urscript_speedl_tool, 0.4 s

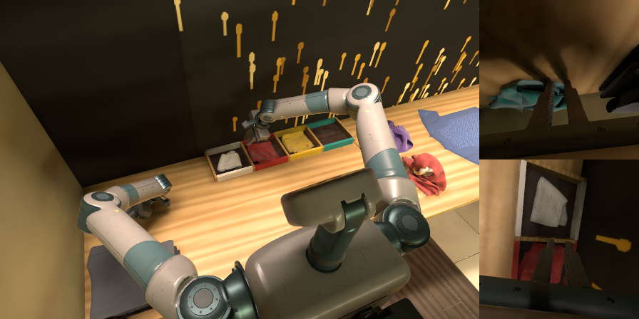R 31 941 995, -29 90 32, -30 -41 86, 19. L -500 1078 647, -72 64 -26, 33 -1 -94, 20. Base. Camera 1097, -1 73 68, 100 1 0

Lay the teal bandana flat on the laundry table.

speedl(in_tool([0.000, 0.000, 0.000, 0.00, 0.00, 0.00]), a=5) # right
rq_move(217) # right
speedl(in_tool([-0.002, -0.003, 0.003, 0.00, 0.00, 0.00]), a=5) # left
rq_move(226) # left
set_base([0.000, 0.000, 0.000])
